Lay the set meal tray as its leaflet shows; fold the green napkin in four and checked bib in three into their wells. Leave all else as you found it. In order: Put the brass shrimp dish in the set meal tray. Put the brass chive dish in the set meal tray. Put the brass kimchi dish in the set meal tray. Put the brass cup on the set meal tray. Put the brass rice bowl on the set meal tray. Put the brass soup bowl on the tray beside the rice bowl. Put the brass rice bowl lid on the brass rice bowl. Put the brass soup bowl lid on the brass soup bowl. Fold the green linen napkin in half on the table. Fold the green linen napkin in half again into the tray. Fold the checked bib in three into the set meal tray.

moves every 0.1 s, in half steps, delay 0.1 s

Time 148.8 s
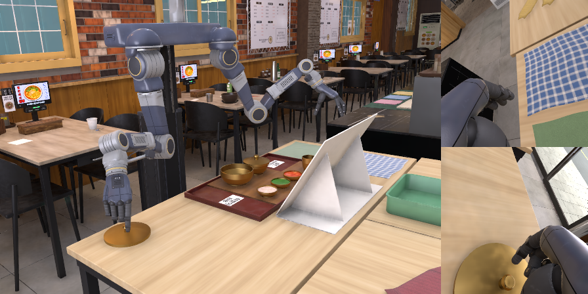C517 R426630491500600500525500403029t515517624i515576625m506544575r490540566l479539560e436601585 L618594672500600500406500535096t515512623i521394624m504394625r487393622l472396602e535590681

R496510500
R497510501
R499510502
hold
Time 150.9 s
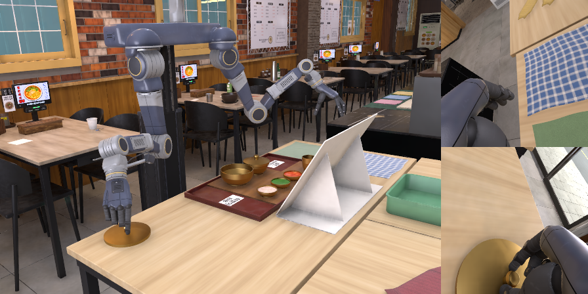C517 R426633491500600500525500403008t515530625i516564625m506543575r490540566l479539560e435601586 L618594672500600500406500535096t515512623i521394624m504394625r487393622l472396602e535590681

Ri500495500
Ri500495500
Rt500507498i500495498m500500499l500500499
Rt501515496i502488495m500500497r500500498l500500497
Rt502523493i504482492r500500497l501500497
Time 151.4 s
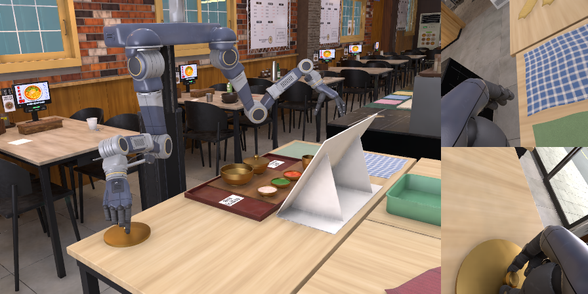C517 R426633490500600500525500403006t515530624i516559625m506544574r490540566l479539560e435601586 L618594672500600500406500535096t515512623i521394624m504394625r487393622l472396602e535590681

Rt501515495i502487495m500500497
Rt500508498i500492498m500500497r500500497l501501497
Ri499492497m500500497r500500497
Rt502508498m500500497
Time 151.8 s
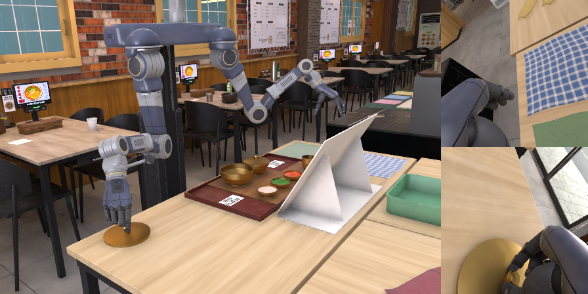C517 R426633490500600500525500403004t515532624i516558625m506544570r490540562l479540556e435601586 L618594672500600500406500535096t515512623i521394624m504394625r487393622l472396602e535590681

Rm500500497r500500497l500500498
hold
Rm500500497r500501497l500500498
hold
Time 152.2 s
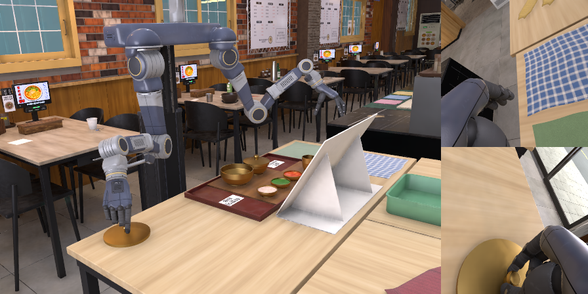C517 R426633490500600500525500403005t515532624i516558625m506544567r491540559l479540553e435601586 L618594672500600500406500535096t515512623i521394624m504394625r487393622l472396602e535590681

Rm500500497l500501498
Rm500500497r499501499
hold
hold
Rm500501499r500501499l500501499
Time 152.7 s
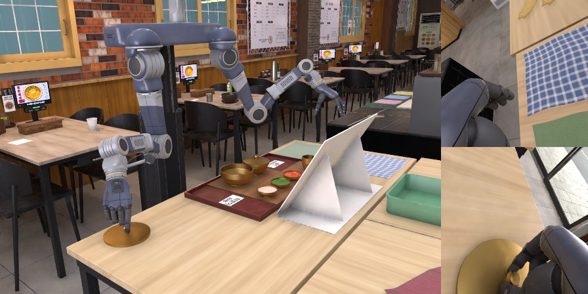C517 R426633490500600500525500403005t515532624i516558625m506545563r490542556l478542551e435601586 L618594672500600500406500535096t515512623i521394624m504394625r487393622l472396602e535590681

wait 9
R497496501
R497492501
R497488501
R497486501
